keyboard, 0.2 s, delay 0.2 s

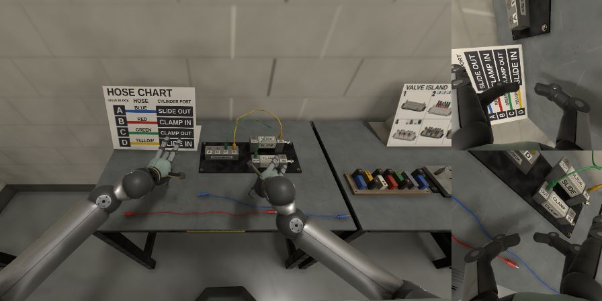R 132 608 382, -1 78 62, 71 -43 56, 20, tips 0 -19 129, 23 102 129, 0 18 131, -23 101 131. L -211 594 448, 12 63 77, -16 77 -61, 23, tips 0 21 129, 23 -100 131, 0 -19 131, -23 -102 130. Base. Camera 721, 0 75 66, 100 0 0

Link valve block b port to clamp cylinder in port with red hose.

R> d5 f4 s10 k3 q4 l5 x1 L> a19 f8 s16 k4 q3 j3
